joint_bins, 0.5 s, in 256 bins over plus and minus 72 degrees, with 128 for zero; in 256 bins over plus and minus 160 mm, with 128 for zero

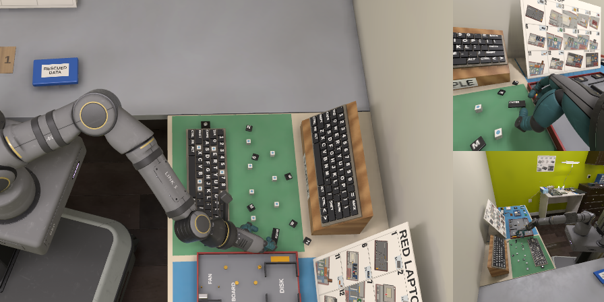R joints -42 69 -58 91 -48 -42 137, 655 76 43, 27 56 -78, 91 -42 1, 15, tips 14 20 91, 14 58 92, 5 37 62. Torso joints 530. Base. Camera 634 -398 1443, -7 43 -90, 97 25 4

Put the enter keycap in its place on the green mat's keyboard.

142 141 120 96 103 118 124 48 128 128 128 128 128 128 128 128 128 128 128 128 128
